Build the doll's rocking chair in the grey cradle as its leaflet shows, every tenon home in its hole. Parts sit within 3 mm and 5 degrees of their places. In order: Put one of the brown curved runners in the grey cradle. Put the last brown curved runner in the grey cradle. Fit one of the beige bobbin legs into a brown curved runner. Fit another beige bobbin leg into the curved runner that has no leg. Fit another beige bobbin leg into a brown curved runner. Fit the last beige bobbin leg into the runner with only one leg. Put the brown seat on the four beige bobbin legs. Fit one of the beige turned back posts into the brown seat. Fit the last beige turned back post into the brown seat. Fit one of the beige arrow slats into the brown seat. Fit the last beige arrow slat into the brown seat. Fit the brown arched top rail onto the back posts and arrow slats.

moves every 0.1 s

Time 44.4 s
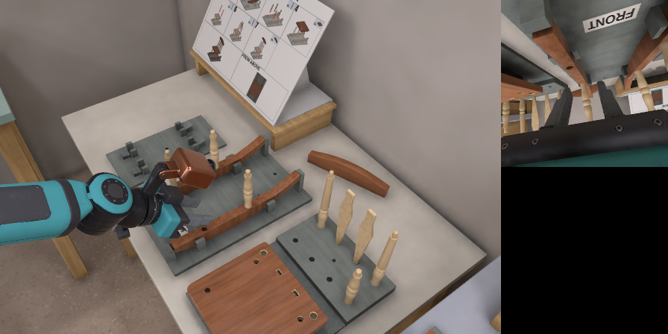C547 R478683385565564541448498586040

R553501462499508499500
R553500462500508500500
R553501462500508500500
R553500462500509499500
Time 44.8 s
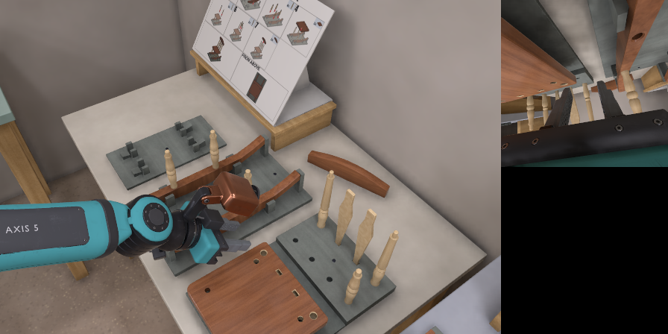C547 R498684371569564534457498590040

R553500462499509499500
R553500463499508499500
R553500463499508500500
R553500462500508500500
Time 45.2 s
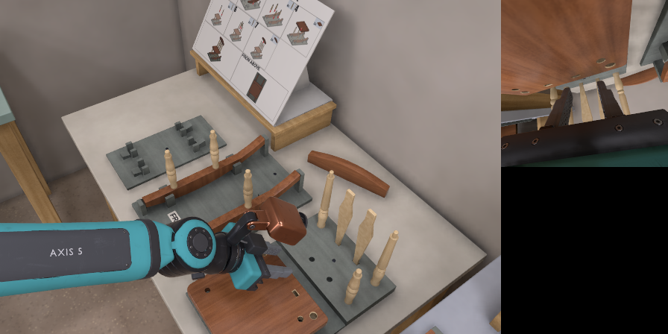C547 R518685357572564526466499594040

R552500463500508499500
R551502469500507499500
R550502478499506499500
R546504490
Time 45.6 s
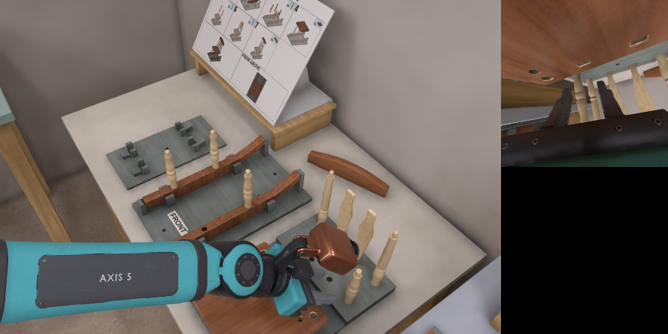C547 R537687345574564520475499597040

R540504501
R532504506
R525502506
R514501503
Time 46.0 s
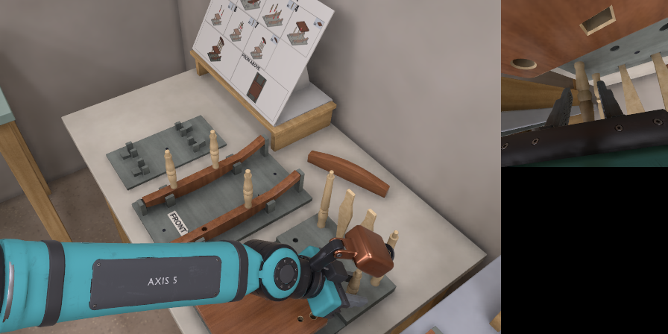C547 R550689346574564518476500597040

hold
R500498500
hold
hold
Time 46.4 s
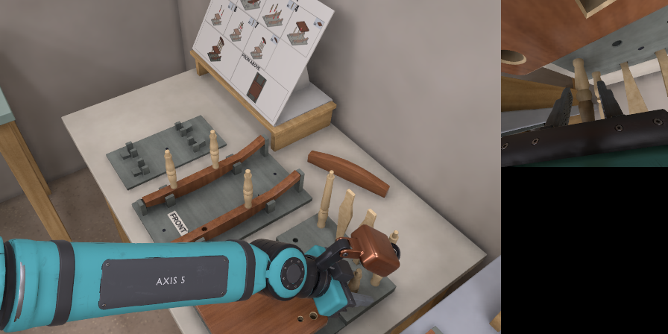C547 R552689347575564518476500597040

R499498500500500500460
hold
hold
R499498500
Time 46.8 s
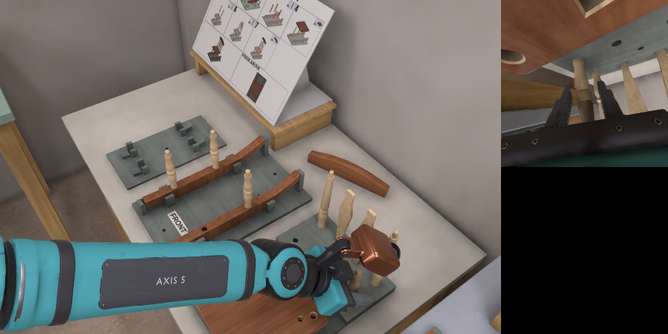C547 R552689347575564518476500597039

hold
hold
hold
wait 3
R499489500
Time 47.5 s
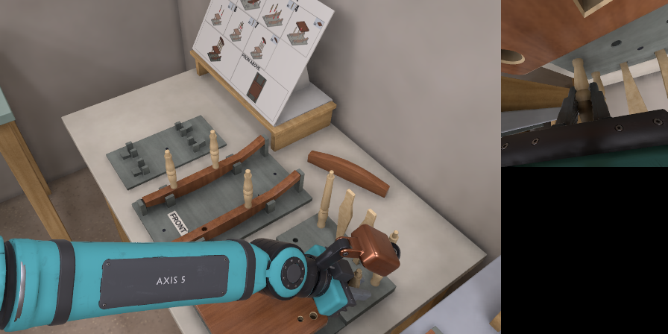C547 R552689347574564518476500597019

R499479500
R497467500
R494462502
R482465509500498500500
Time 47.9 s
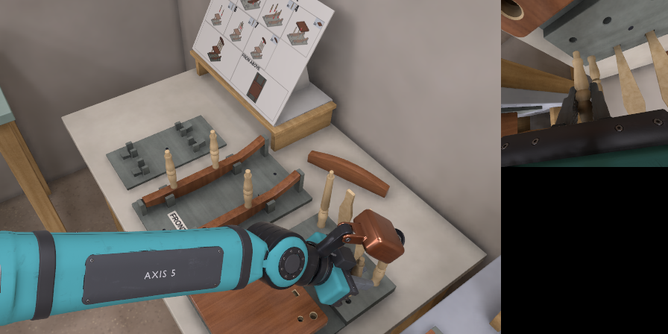C547 R551678347574564518476500597019

R468473517500497500500
R455486523500495500500
R448495527501494500500
R445500529501494500500
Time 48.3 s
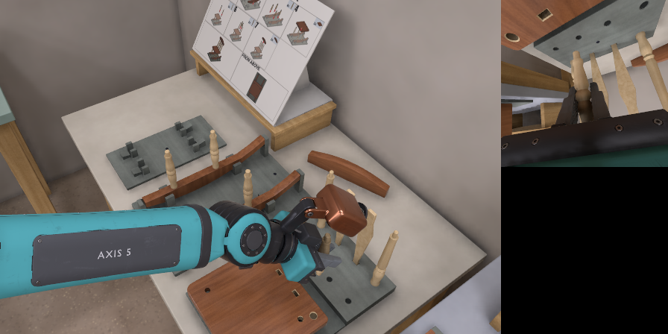C547 R535674356573564523470500595019

R444502529500494500500
R444502529500494500500
R444503529500493501500
R444502530501493501500
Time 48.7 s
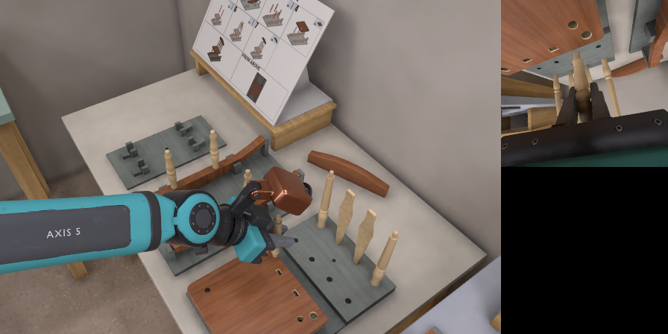C547 R514675367571564529463500593019

R444502529500493501500
R443502529500494500500
R444502529500494500500
R447502528501494500500
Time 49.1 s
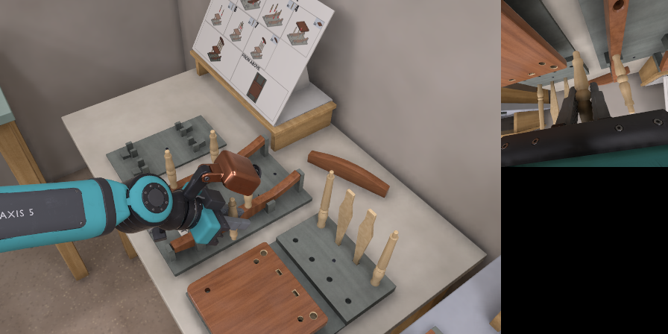C547 R494676378569564534456500590019

R452502525500494501500
R462501520500495501500
R473500514
R485500507501498500500
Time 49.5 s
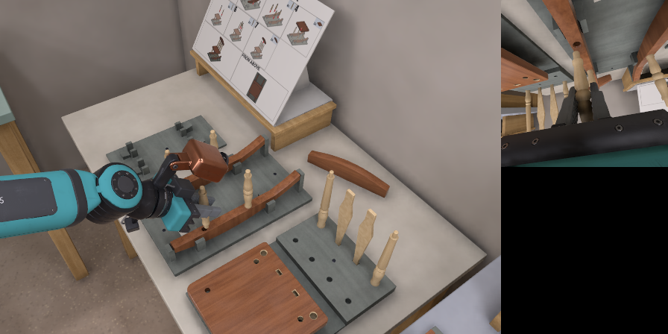C547 R481677385567564538451500587019

hold
R498499500
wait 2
R499499500
R499501500499500500500
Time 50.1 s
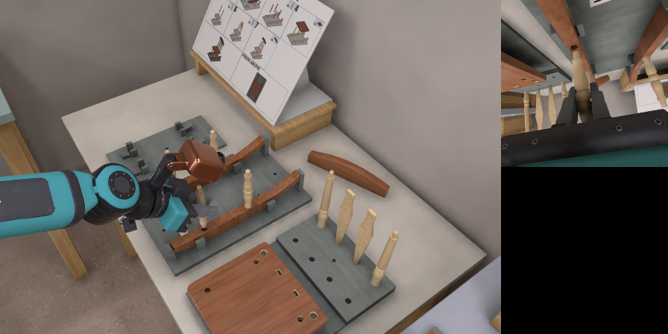C547 R481677385567564539450499587019

R499504500
R499505500499499499500
R499504499
R499504499
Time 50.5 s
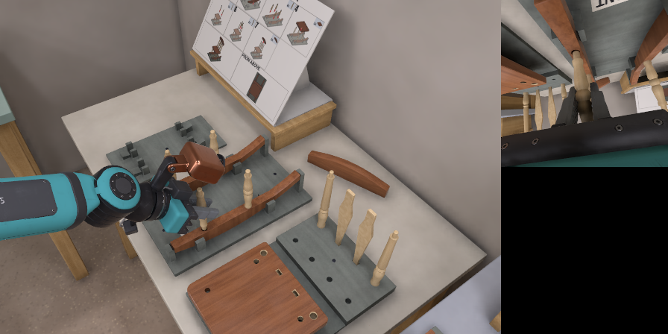C547 R481679386567564538450501586019

R499504499
R499504500
R499504500
R499503500
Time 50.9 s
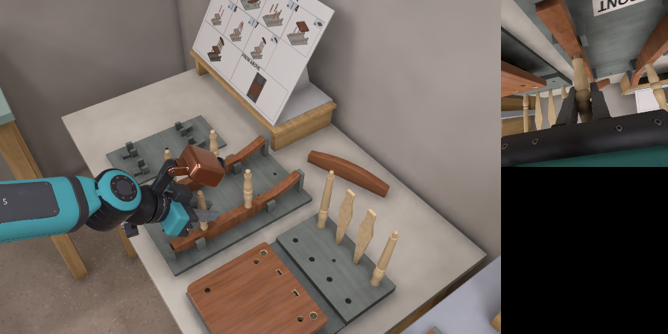C547 R481681386567564538450501586019

R499503499
R499503499
R499503499
R499501500
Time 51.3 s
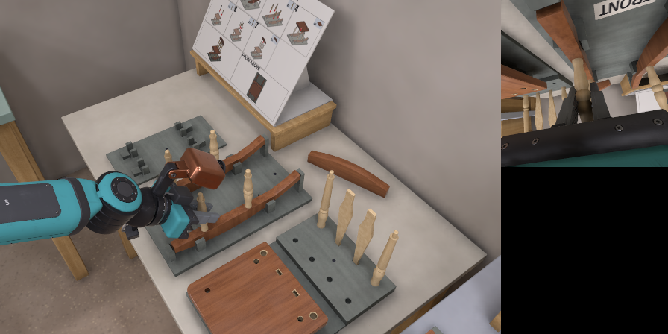C547 R481682385567564538450501586019

hold
hold
R499500500500500500521
R499499500
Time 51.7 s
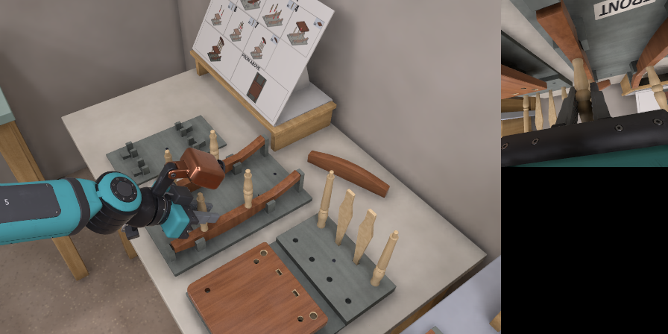C547 R481682385567564538450501586020

hold
hold
hold
hold
hold
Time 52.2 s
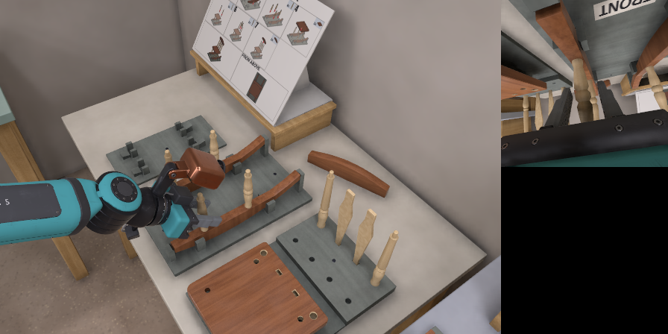C547 R481682386567564538450501586040

R488497493
R477496487500500501500
R468495480503501502500
R467495478507502504500
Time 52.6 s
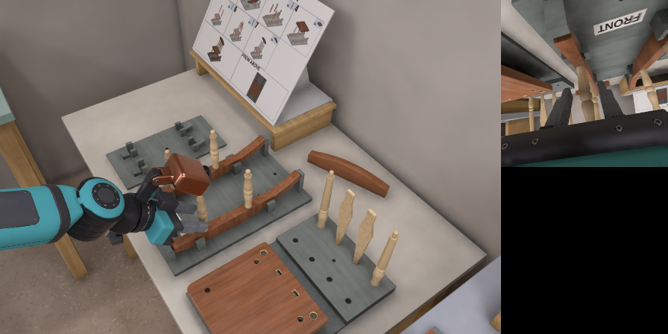C547 R473682381566564539450498587040

R474497478512502506500
R483497479516503508500
R491498478519504510500
R495498477520506510500
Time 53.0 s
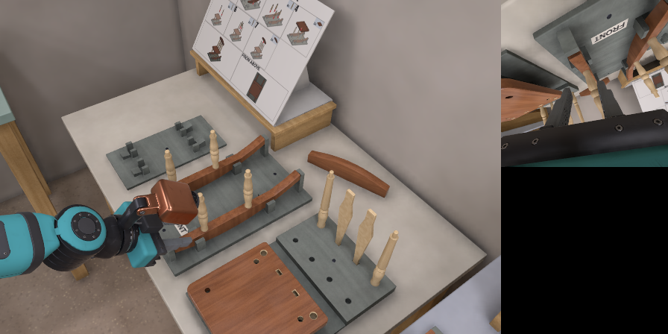C547 R467681373561561550456475586040

R498497476520506509500
R499497476519506508500
R500496475520507508500
R500496475520507507500
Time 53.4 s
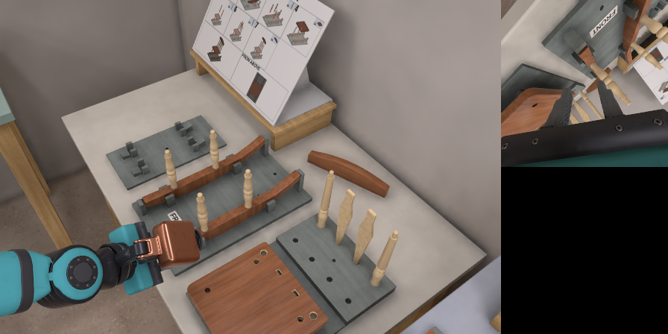C547 R466680364560554560467449579040

R501496475520508507500
R502497475520508506500
R503498475520508506500
R504500475520508505500
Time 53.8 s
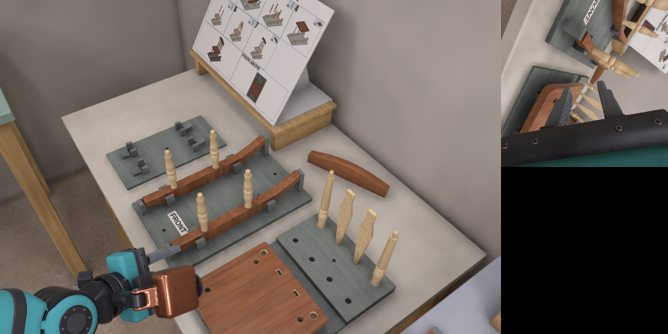C547 R467680355562542566480427566040

R505500475520508505500
R506501475519509505500
R507501475520509504500
R508502475520509503500
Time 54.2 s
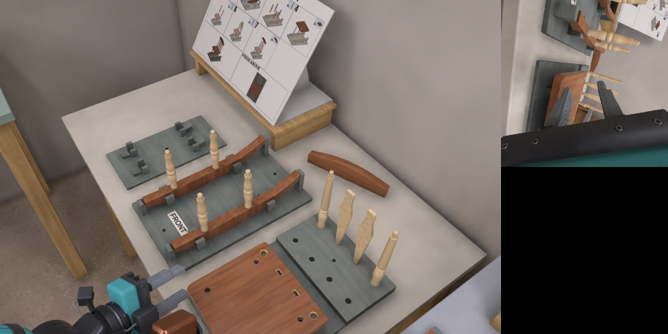C547 R470680345567529568491412546040

R509504474520510503500
R510504474520510503500
R511505473520511502500
R513507474519511501500
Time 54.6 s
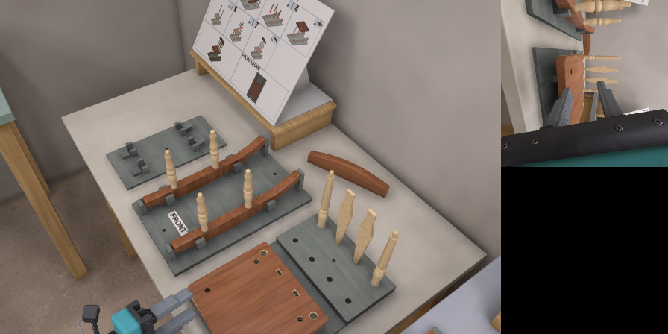C547 R474683336575514564499403523040

R513507474518511500500
R512507476517510500500
R509504480514508500500
R506503485509506499500
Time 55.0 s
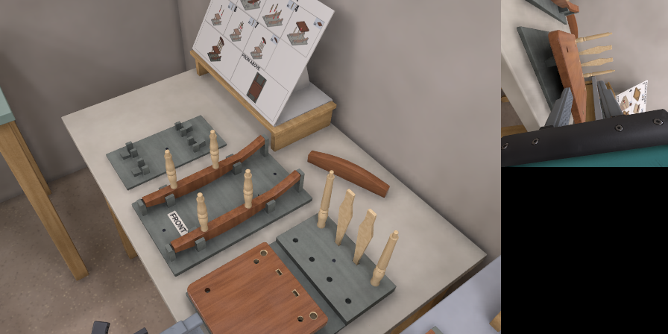C547 R479685327582503557501400503040

R503501492505503499500
hold
hold
hold
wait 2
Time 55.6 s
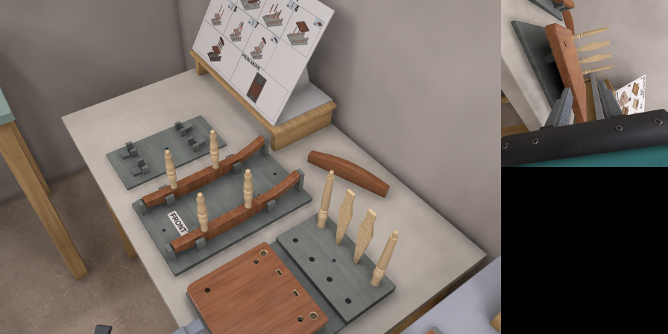C547 R479686326583500555500400500040

R501506500
R504513502
R510517506501501500500
R515514510
